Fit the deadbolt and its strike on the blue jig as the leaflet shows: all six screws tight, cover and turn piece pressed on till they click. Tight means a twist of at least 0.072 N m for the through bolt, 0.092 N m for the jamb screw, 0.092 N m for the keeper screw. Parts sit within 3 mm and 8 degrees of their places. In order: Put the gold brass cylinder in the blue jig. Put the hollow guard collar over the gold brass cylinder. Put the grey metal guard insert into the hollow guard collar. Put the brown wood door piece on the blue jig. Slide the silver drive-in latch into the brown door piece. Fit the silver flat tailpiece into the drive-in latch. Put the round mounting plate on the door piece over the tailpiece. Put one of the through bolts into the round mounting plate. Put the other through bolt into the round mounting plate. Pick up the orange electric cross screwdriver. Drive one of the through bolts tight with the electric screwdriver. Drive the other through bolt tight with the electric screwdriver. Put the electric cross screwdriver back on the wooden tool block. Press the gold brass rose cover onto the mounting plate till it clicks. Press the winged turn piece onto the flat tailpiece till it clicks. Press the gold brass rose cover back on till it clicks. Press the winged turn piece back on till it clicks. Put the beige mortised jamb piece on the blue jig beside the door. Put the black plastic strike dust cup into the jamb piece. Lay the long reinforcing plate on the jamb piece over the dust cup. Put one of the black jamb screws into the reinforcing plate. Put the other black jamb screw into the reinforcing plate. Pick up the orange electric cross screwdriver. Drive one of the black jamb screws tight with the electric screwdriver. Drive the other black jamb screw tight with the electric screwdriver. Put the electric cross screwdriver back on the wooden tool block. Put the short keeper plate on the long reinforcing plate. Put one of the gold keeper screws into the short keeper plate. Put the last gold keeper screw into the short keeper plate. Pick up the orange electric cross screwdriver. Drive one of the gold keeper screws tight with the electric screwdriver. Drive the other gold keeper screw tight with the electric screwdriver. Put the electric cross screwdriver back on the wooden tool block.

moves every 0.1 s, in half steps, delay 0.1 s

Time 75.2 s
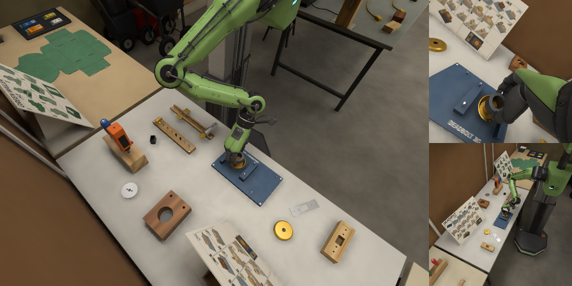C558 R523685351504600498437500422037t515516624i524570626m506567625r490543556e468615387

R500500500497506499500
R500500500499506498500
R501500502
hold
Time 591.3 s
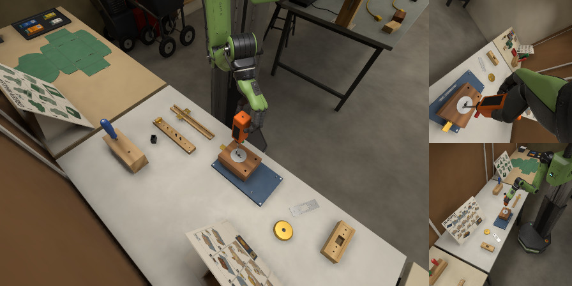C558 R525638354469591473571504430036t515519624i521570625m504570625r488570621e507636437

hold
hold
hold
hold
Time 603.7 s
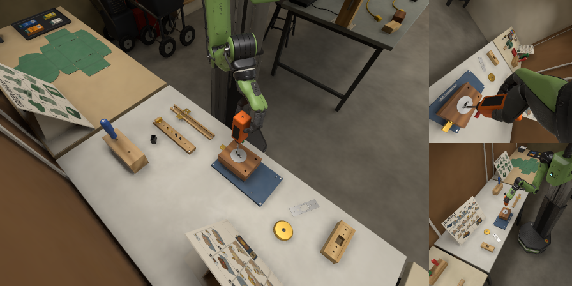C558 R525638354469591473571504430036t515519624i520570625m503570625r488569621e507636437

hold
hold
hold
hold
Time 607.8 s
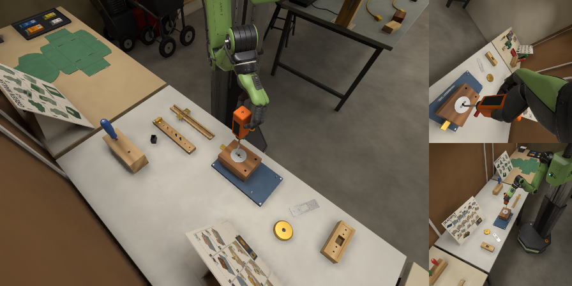C558 R524633355469592474571504429036t516519625i520570625m504570625r487569622e507635433

R496498501500502500500 B500500459
B500500465
B500500482
R504498501
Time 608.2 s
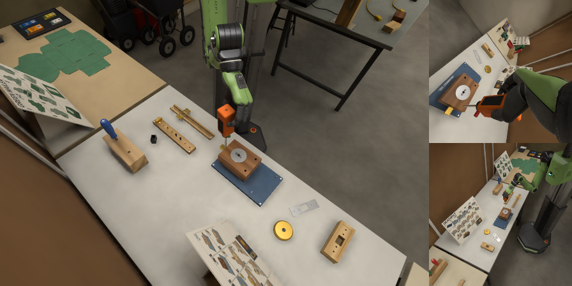C558 R512633356467592478563504423036t516519625i520570625m504570625r487569622e503635436

hold
hold
Rt499537487
hold
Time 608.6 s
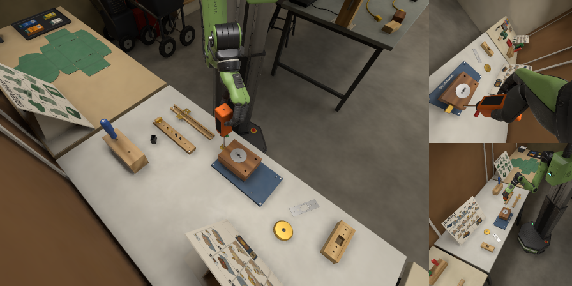C558 R512633357467592478563504422036t516519625i520570625m504570625r487569622e503635436

hold
hold
hold
R494496500500504500500
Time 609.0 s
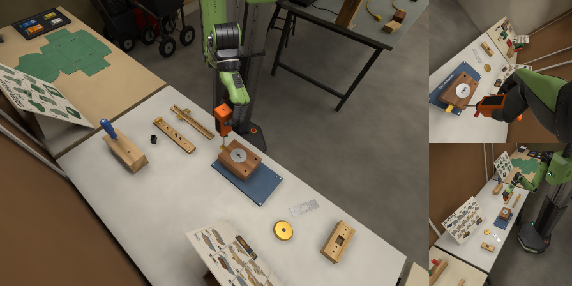C558 R511633357467592478563504422036t515519625i520570625m504570625r487569622e503635436

R485494499500508500500
R472492496500512500500
R461490496501516502500
R450488495501522502500
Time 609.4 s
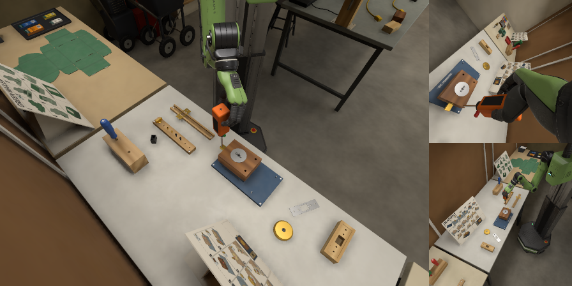C558 R507632356465592481557504418036t515519625i520570625m504570625r487569622e498634435

R444486495501526502500
R439488494501528502500
R438490497501528502500
R436492497501528502500
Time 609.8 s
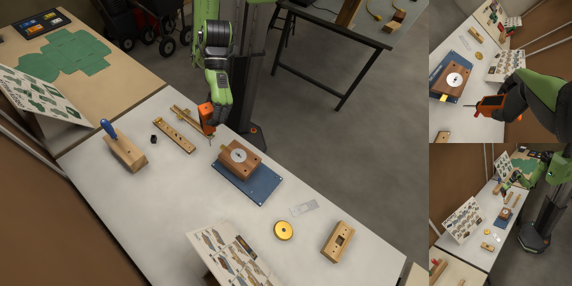C558 R496630355462592488542505409036t515519624i520570625m504570625r487569622e486633431

R436492495499528503500
R437496495499528503500
R438498497501530502500
R436500497501530502500
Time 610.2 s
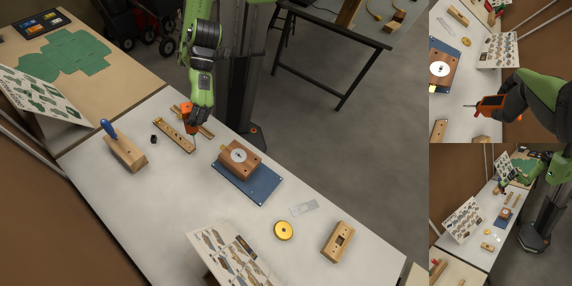C558 R484629354459591495525505403036t515519624i520570625m504570625r487569622e477630430

R436500497499528504500
R437500499499528504500
R439500500501528502500
R441500500501530502500
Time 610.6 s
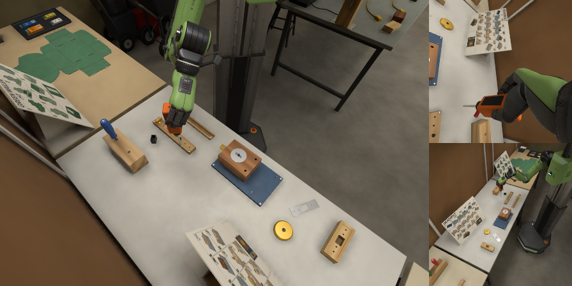C558 R470630354458591505501506400036t515519624i520570625m504570625r487569622e464625430

R441500500499528503500
R443500499499528503500
R445500499501528502500
R447500498500528500500
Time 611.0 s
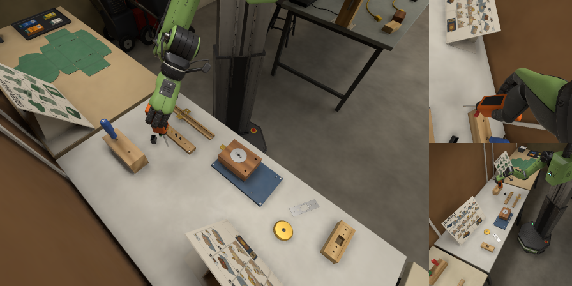C558 R459630354459590512483506402036t515519624i520570625m504570625r487569622e458622429

R447500498501528502500
R447500498501528502500
R445498499499530503500
R445500499499530503500
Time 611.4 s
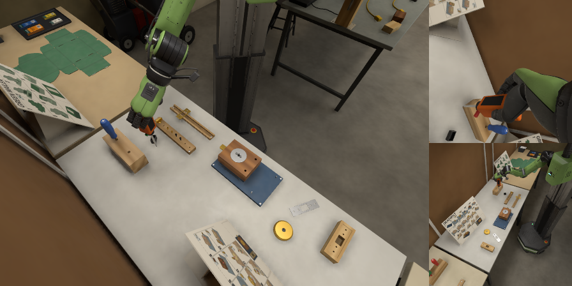C558 R447631353463590522461506408036t515519624i520570625m504570625r487569622e451617427

R446504500501528502500
R446506500501528502500
R445506499501528502500
R442508495498528501500
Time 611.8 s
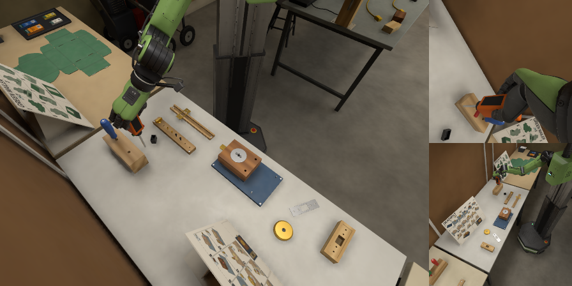C558 R436633353468590529442506419036t515519624i520570625m504570625r487569622e447613425

R440512496498526501500
R442514497501524502500
R449514499501520502500
R462512499501514502500
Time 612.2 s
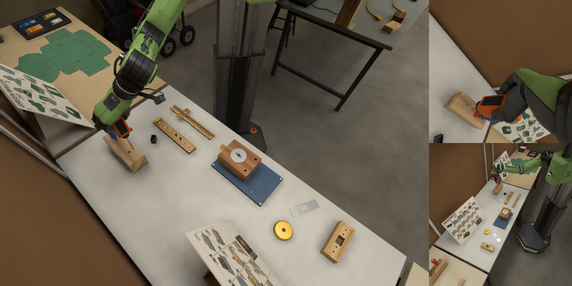C558 R424636352474590535428506431036t515519624i520570625m504570625r487569622e445610423

R475508500501508502500
R487502500
hold
hold
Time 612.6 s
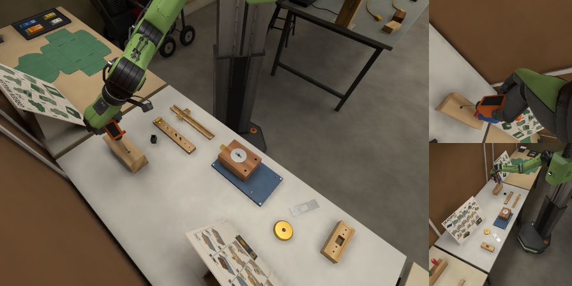C558 R419638352475590536425506435036t515519624i520570625m504570625r487569622e445609423

hold
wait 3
R503496501500502500500
hold
hold
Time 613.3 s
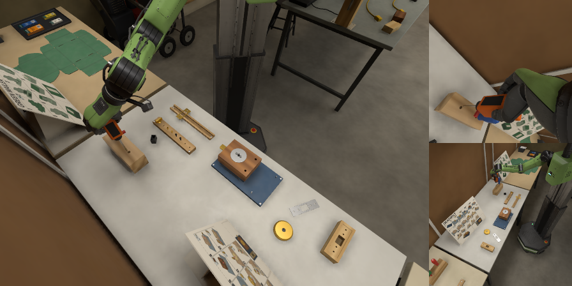C558 R419638352476590536424506435036t515519624i520570625m504570625r487569622e445609423

R501500502
R499504504500502500500
R499506504
R501506504i501478493m500490497r500494498
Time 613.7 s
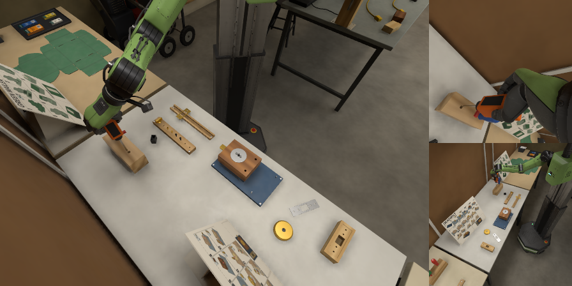C558 R419639352476590536424506436036t515519624i520570625m504570625r487569622e444609423

R504506505
R504506505
R501506504500502500500
R501504504
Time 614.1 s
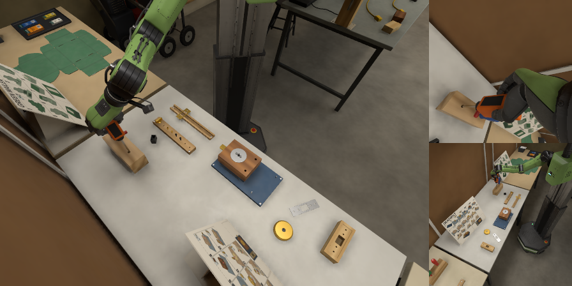C558 R419640353476590536424506436036t514519624i522570625m504570625r487570622e445610424

hold
R501498502
hold
Rt502537488i499479493
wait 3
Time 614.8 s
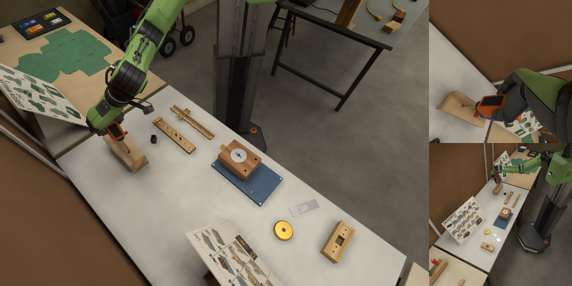C558 R419641354477590537423506436036t515519625i522570625m504570625r487569622e445610424

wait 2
R496498501500502500500
R492502501
R494508500
R500512500500498500500
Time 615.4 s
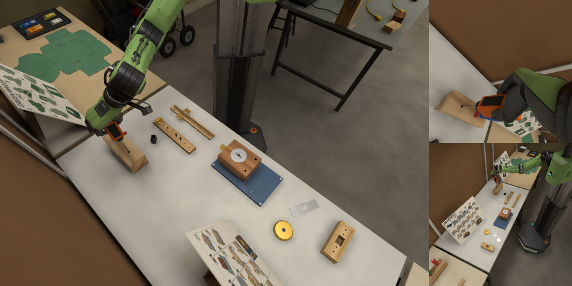C558 R418642353477590537422506437036t515519625i522570625m504570625r487569622e444610424

R503516501500494500500
R503518501501494502500
R501518504500494500500
R503520501500494500500
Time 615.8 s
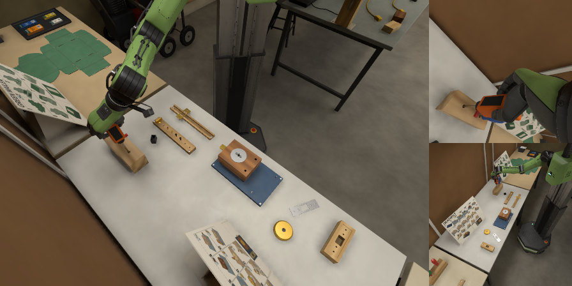C558 R418646354475590536425506434036t515519625i522570625m504570625r487569622e445611426

R503520501500494500500
R503520501500492500500t503537487
R503520501500492500500
R503520501500492500500
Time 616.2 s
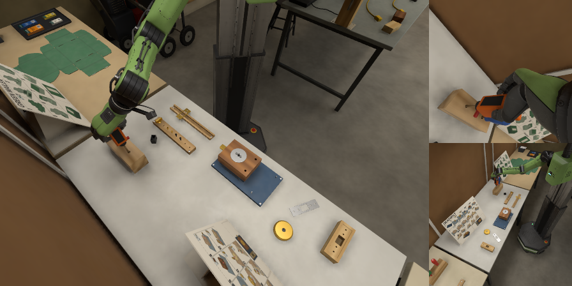C558 R418650354474590535428506431036t515519625i522570625m504570625r487569622e445612427

R503518501500492500500
R503518501500492500500
R503516501500494500500
R501514502500494500500
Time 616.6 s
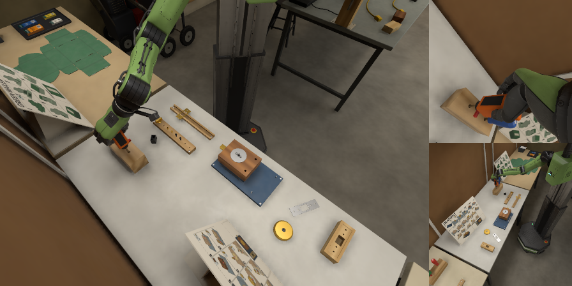C558 R419655354472590533432506427036t515519625i522570625m504570625r487569622e446614430

R501512502498494501500
R501512502
R501508502500498500500
hold
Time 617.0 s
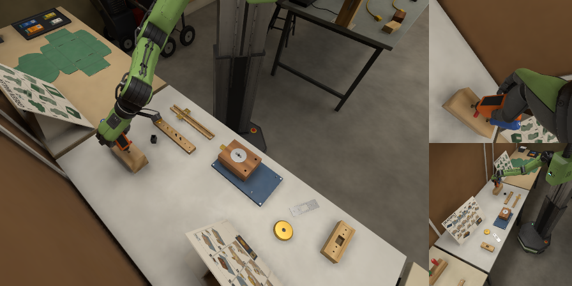C558 R419657354471590532434505425036t515519625i522570625m504570625r487569622e446614431

hold
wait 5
R501502502500498500500
R501504502500496500500
R503506503500496500500
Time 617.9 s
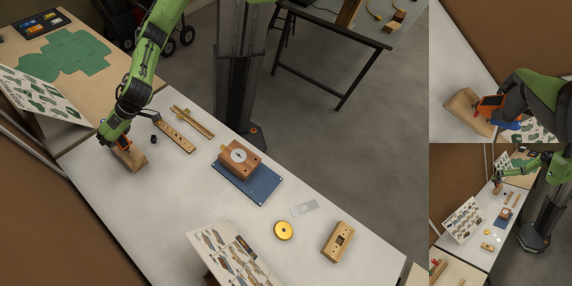C558 R419658354470590532435506424036t516519625i522570625m504570625r487569622e446615431

R503504503500496500500
hold
R500506500
hold
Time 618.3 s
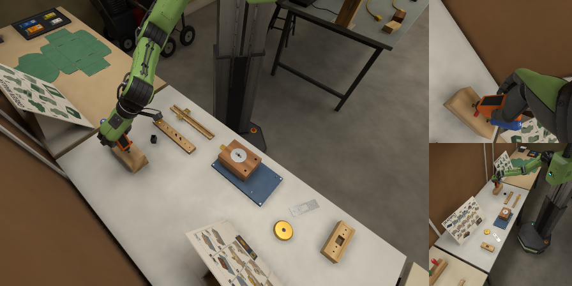C558 R419658354469590531437505423036t515519624i522570625m504570625r487569621e446615432

hold
hold
hold
hold
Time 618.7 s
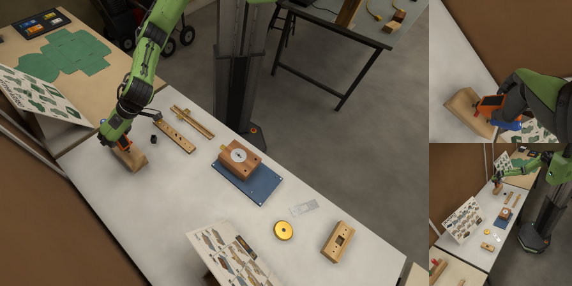C558 R419658354469590531437505423036t515519624i522570625m504570625r487569621e446615432

hold
Rt501520496i499489497m501495499r500497499
Rt501500500i500499500m500499500r500499500
Rt500499500i500502500m500502500r500502500
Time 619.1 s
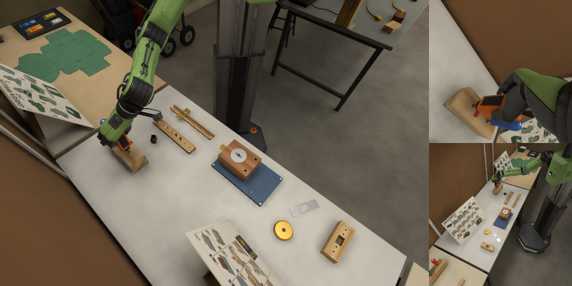C558 R419658354469590531437505423037t515517625i522570625m504570625r487569621e446615432

Rt500498500i501503500m500503500r500503500
Rt500498500i500504500m500504500r500505500
R500502500t500494499i500507500m500507500r500508500
Rt500487499i499515500m500515500r500514500
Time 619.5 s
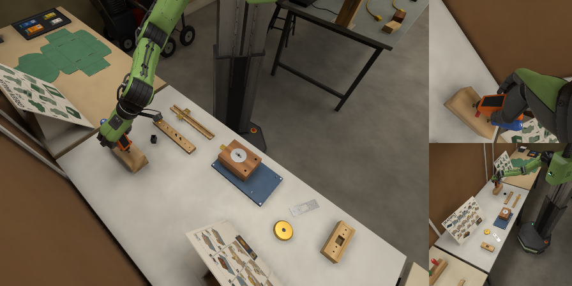C558 R419659354470590531437506423046t515514625i522575625m504575625r487575621e446615432

Rt500490500i499512500r500513500
Rt500496500
Rm500502500
hold
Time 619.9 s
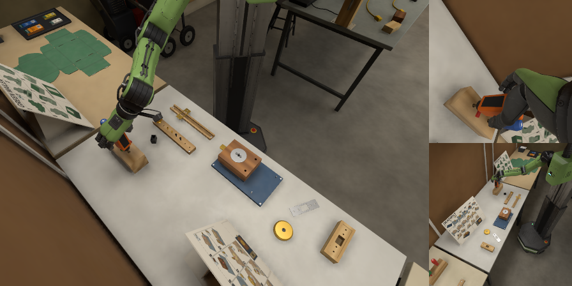C558 R419659354470590531437506423066t515506624i521587625m504587625r487588621e446615432

Rt500501500
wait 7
R505494496t500493500i500507500m500507500r501507500
R512488490497500499500t500491500i500509500m500509500r501509500
R521480481497500497500
R528476474496500495500
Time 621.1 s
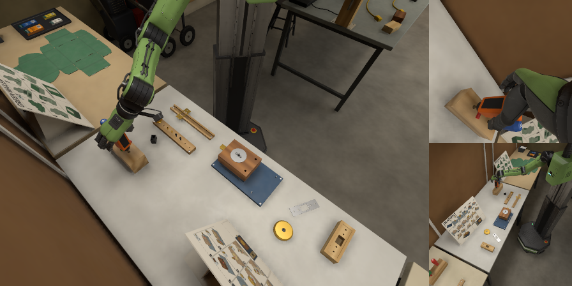C558 R421657352471591530437505423082t515498624i521595625m504595626r488596622e447615430

R533474473496502493500i500501500
R536476474494502494500
R538478480494500494500
R541482483494496494500
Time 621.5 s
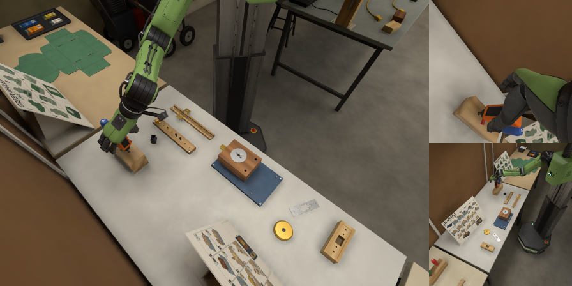C558 R428652347475593527437505423084t515497624i521596625m504596625r488596621e449615427

R549492491496492493500
R560504496494488494500
R572518502493484492500
R580524508493480490500
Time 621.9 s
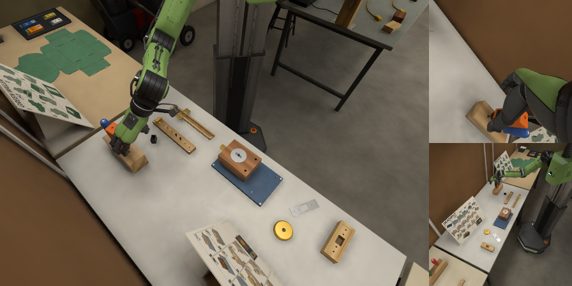C558 R441652345478595521443505418084t515497624i521596625m504596625r488596621e454619428

R588528512492478488500
R592528513489480487500
R592528511489482485500
R591526509489482485500
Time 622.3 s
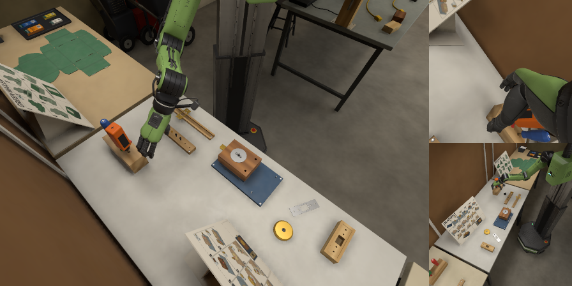C558 R459658348485598511456503410084t515497624i521596625m504596625r488596621e461626435

R587524510489484485500
R583524511491486484500
R571522511491490484500
R559518508491492486500
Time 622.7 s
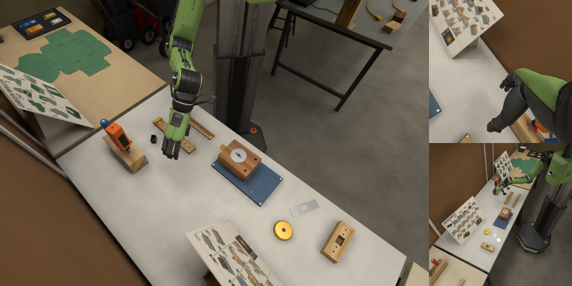C558 R476662350495600503466501406084t515497624i521596625m504596625r488596621e470631442

R544514507494494489500
R531510505
R516506503499498496500
R506502500499500498500
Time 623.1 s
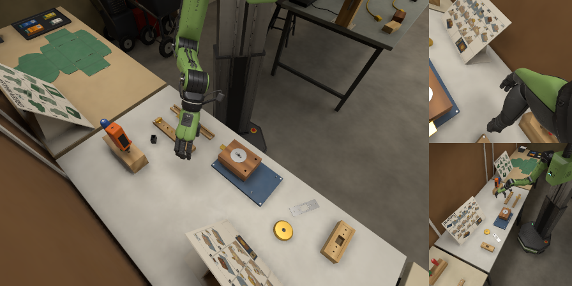C558 R483665351500600500469500405084t515497624i521596625m504596625r488596621e473633444

hold
R500500500
B501500501
B506500509
B515500525
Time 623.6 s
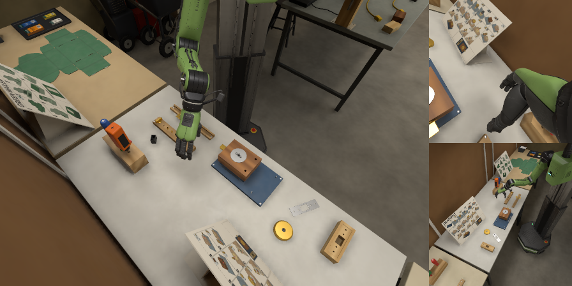C558 R483665351500600500469500405084t515497624i521596625m504596625r488596621e474633443

R503500495 B525501543
B534502557
B540502566
B542503568
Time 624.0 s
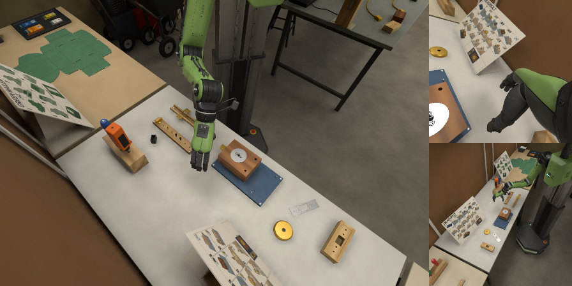C558 R499664337501600500479500402084t515497624i521596625m504596625r488596621e480633428

R503500501 B540503567
B536502559
B528501545
B518501529
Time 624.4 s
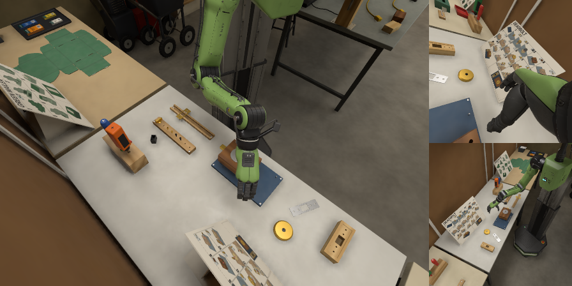C558 R531665315500600500498500400084t515497624i521596625m504596625r488596621e494633402

B508500513
R494496506
hold
hold
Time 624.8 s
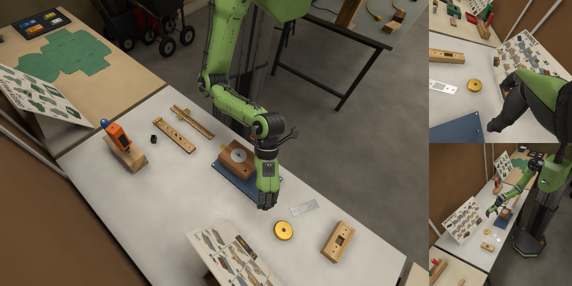C558 R541665310500600500504500400084t515497624i521596625m504596625r488596621e499633395

hold
hold
Ri500501500
Rt500498500i501503500m501502500r500491500
